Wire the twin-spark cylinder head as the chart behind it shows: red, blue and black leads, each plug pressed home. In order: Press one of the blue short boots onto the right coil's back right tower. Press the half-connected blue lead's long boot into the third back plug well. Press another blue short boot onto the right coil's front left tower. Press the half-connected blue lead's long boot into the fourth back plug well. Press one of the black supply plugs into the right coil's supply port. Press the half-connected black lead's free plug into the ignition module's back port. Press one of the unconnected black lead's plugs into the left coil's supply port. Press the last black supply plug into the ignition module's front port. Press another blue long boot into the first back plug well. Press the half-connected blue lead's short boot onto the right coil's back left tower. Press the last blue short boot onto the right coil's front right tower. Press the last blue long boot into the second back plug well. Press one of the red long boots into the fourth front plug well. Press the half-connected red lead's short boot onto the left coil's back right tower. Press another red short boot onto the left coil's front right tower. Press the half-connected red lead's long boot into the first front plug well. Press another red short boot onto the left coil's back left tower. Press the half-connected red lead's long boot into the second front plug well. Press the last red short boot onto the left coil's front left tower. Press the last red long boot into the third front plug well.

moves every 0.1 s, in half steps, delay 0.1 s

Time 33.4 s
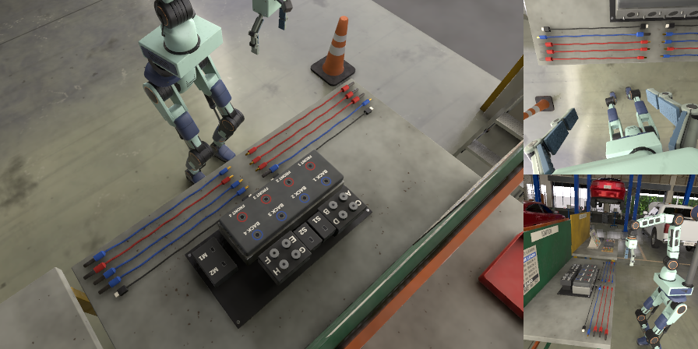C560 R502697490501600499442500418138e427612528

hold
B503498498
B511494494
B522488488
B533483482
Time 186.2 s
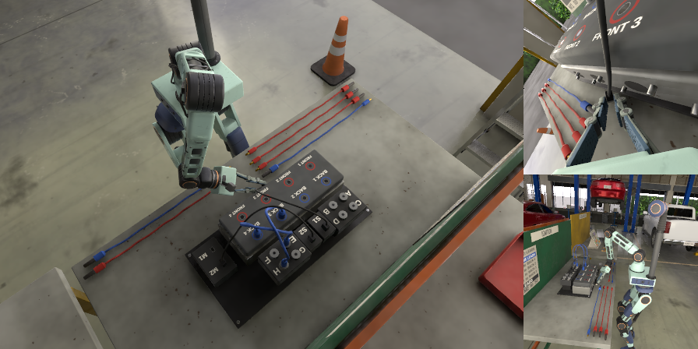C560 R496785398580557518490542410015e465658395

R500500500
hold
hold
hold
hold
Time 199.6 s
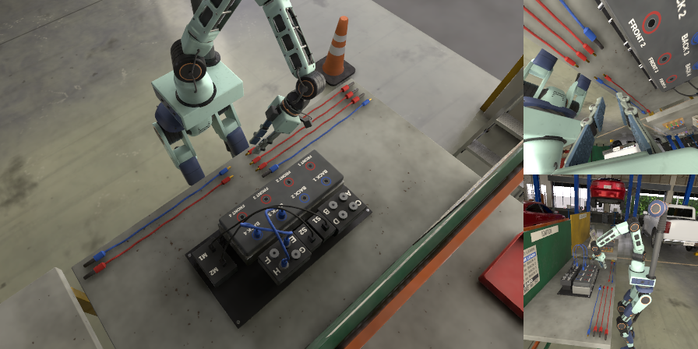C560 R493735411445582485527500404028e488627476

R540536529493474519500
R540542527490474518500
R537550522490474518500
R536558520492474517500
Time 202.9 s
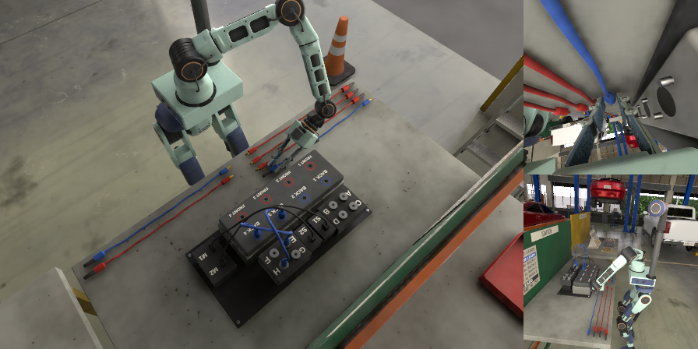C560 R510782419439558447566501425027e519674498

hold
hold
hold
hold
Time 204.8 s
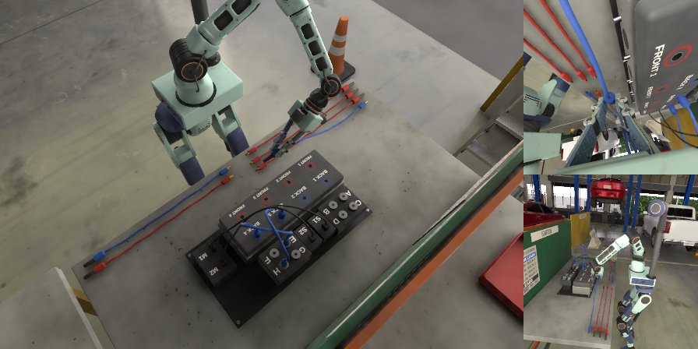C560 R511753417444572459559500419020e503642490

R510440489514518477500
R510444489514520477500
R511450488513520475500
R513456487511520476500
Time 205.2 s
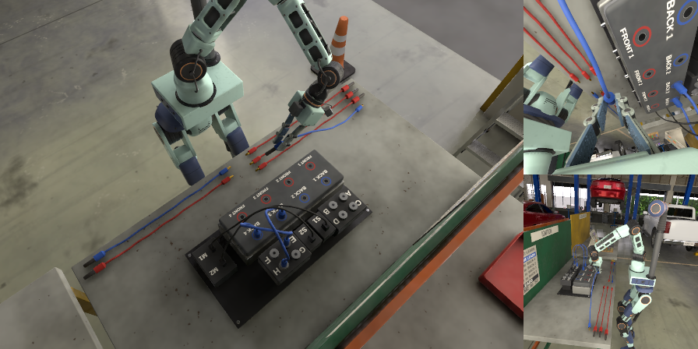C560 R512738415454586477545500411020e492630480

R514462489510522475500
R514466489510522475500
R513468487507520474500
R516470488506520472500
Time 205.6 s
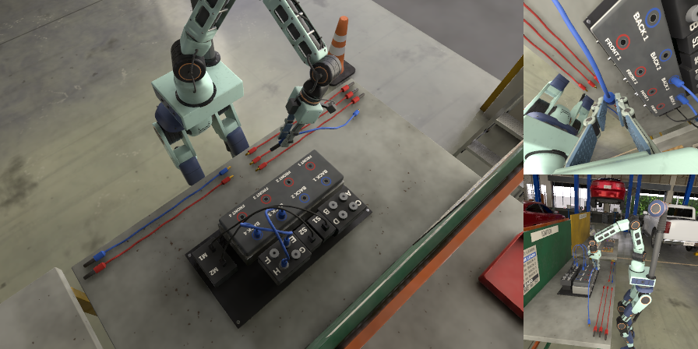C560 R515730413467594489532500405020e483623473

R516474488506520472500
R518476487506520472500
R520480487505522474500
R523484488504522472500
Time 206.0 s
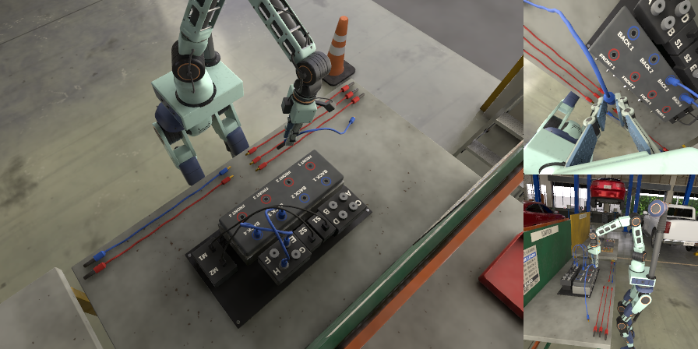C560 R518725411485599497517500402020e474618469

R524486485502520473500
R524486485500522474500
R524488485499522472500
R525492484499522472500
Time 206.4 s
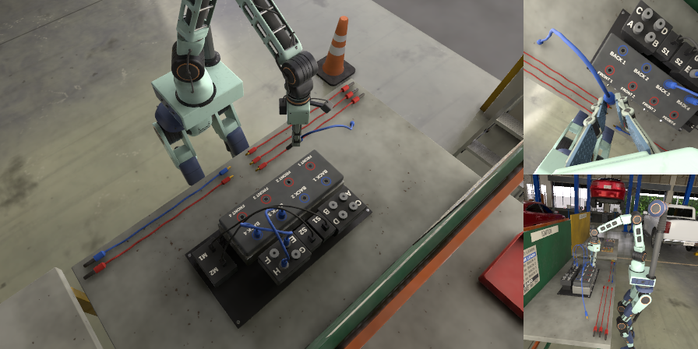C560 R524722408508600500499500400020e467616467

R529496482497522473500e477494500
R532500480496522474500e482496502
R535502481495522473500e484496501
R537506479493522474500
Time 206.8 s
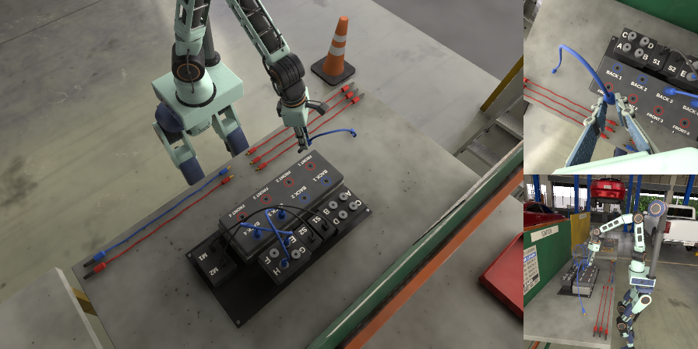C560 R531721404527596495482500402020e462614466

R540512477491522475500
R543520475491524475500
R544532472491524478500
R544542472490522480500
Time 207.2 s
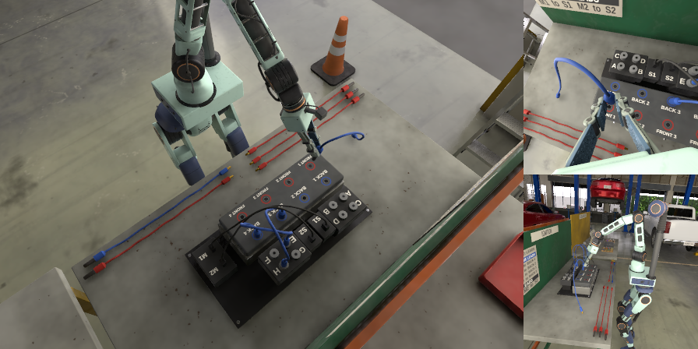C560 R539724400541590485467499406020e462614466

R537548477492516484500
R524550482495510489500
R514544489497506495500
R508540495498504497500
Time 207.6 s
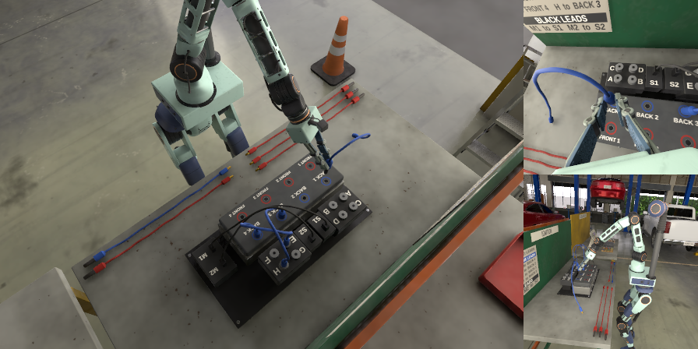C560 R549734394550582472453499412020e470617462

R505530497
R501520497
R503510501
hold
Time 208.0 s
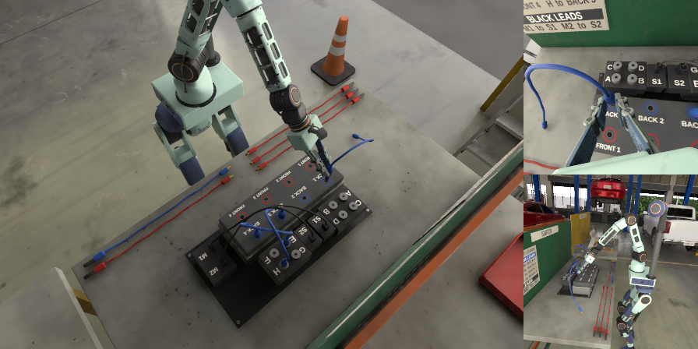C560 R550741393550581470451499413020e473619457

hold
hold
R500500500
R500504500
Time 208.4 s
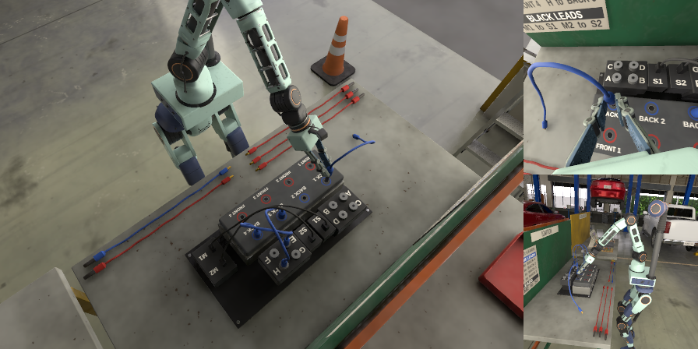C560 R550742393551581471451499413020e474619457

R500508500
R500510500502498499500
R500510500
R500508500
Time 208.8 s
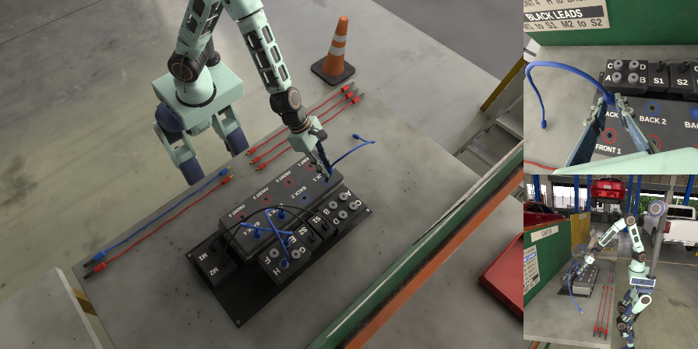C560 R550743393551581471452499413020e474620456

R501506502
R501506502
R500508500
R500510500
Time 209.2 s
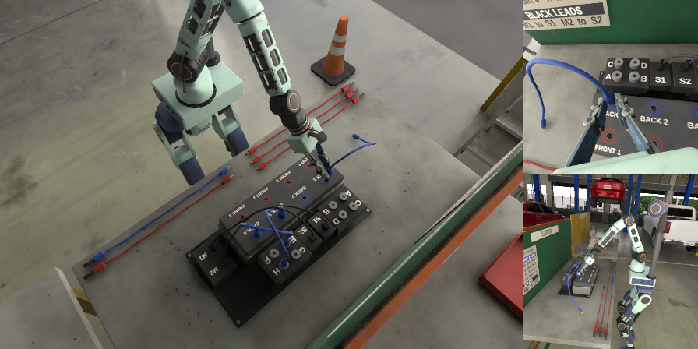C560 R550745393551581472452499412020e475620454

R502510499
R502508499
R499510498
R499510498
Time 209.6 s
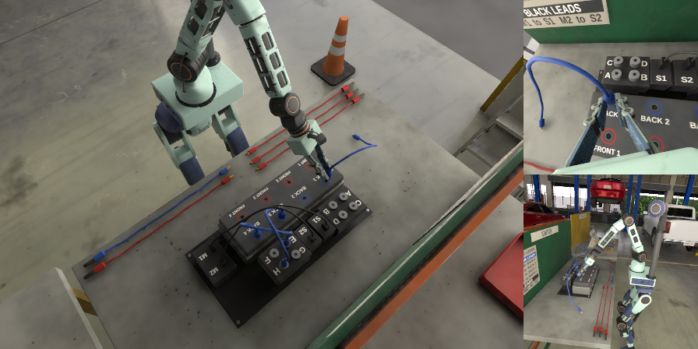C560 R550747393551581472452500412020e476621453

R500510500
R500510500
R500512500
R502514499
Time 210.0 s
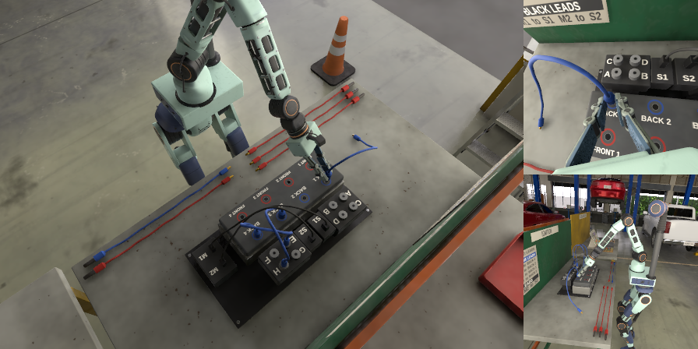C560 R550749393551581472452500412020e478622453

R502514499
R502512499
R502514499
R502518499
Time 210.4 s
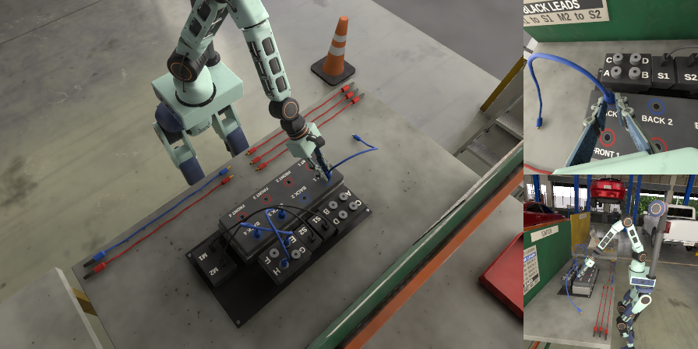C560 R550750393551581472452500412020e479623453

R502520499
R502524499
R501524497
R501522497
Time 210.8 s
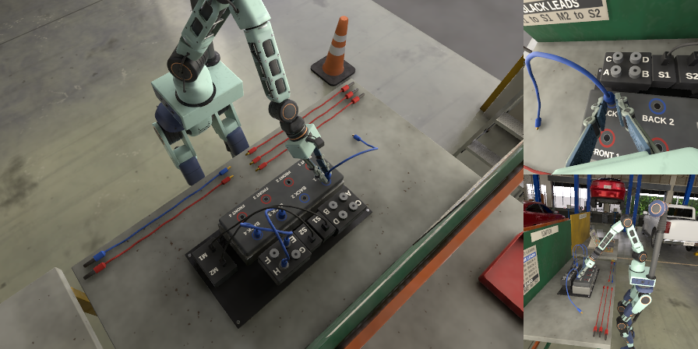C560 R550752393552581471452500412020e481624454

R501522497
R502522499
R502522499
R503522498
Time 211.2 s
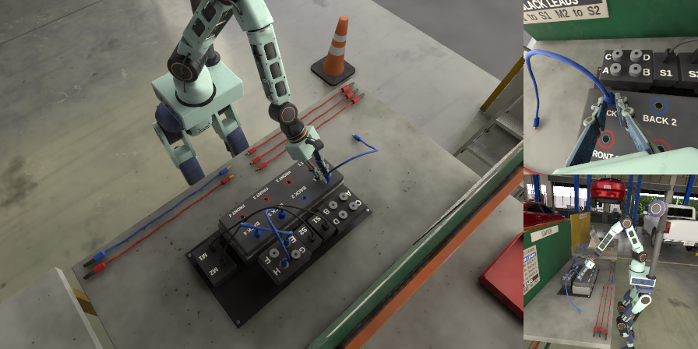C560 R550754393552581472452500412020e484625454

R503522498
R502526499
R502530499
R503504498501500502500
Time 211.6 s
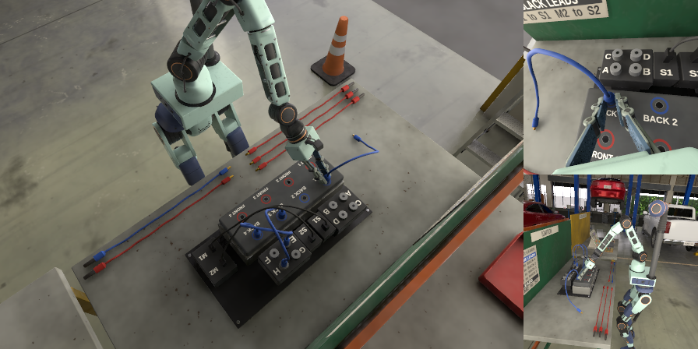C560 R550755393552580471452500412020e485626454

hold
hold
hold
hold
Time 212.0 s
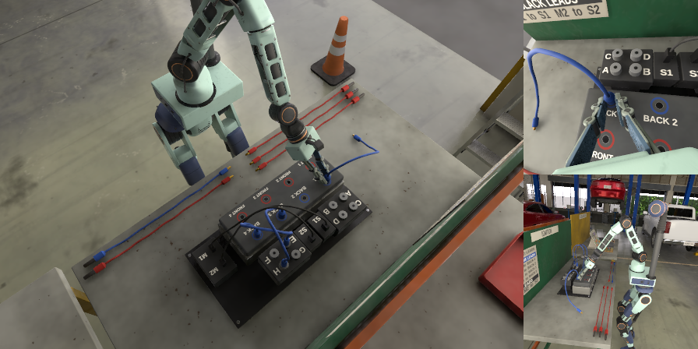C560 R550755393552581471452500412020e484625454

hold
R502500499
R502498499
R502496499
R502494499
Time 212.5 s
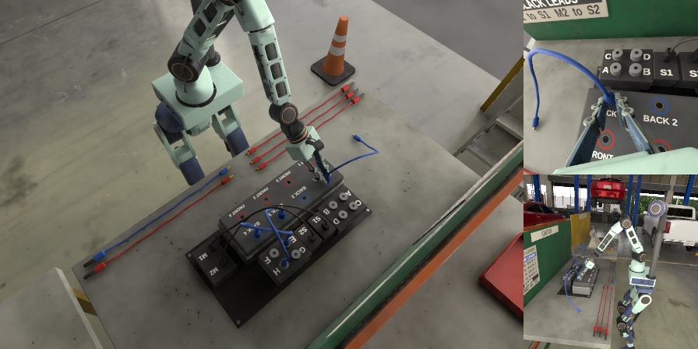C560 R550755393552581472452500412020e484625454

R502492499
R502492499500500500500
hold
hold
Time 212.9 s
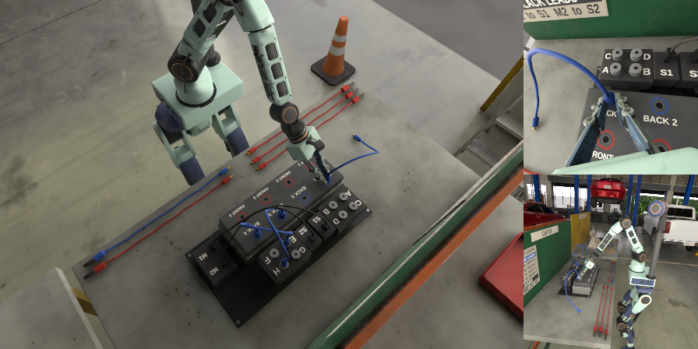C560 R550755393551581472452500412020e483625454

hold
hold
R500496500499500498515
R502498499499500498509
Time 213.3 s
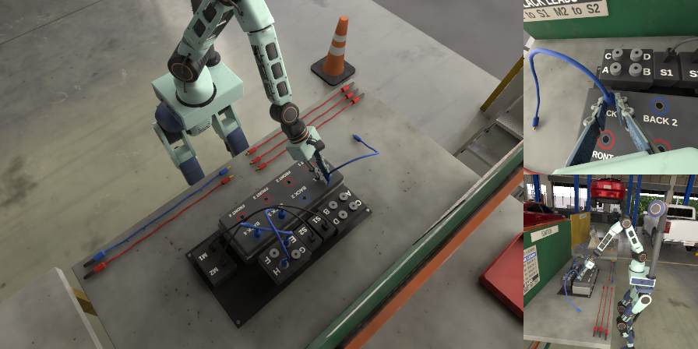C560 R550755393551581472452500412020e483625454

hold
R497502502
R492494505
R488482507
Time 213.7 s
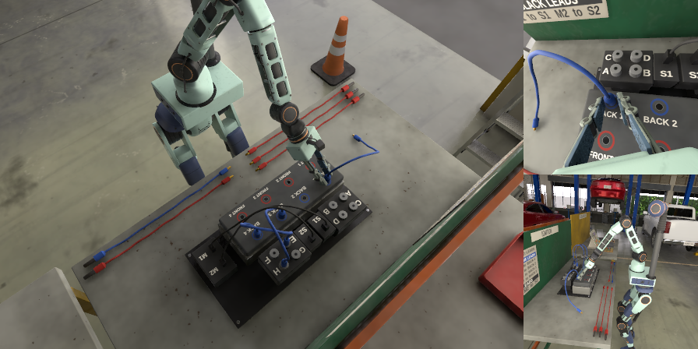C560 R550754393552581471452500412029e483625454

R482470509
R476464510
R472462515
R473462517
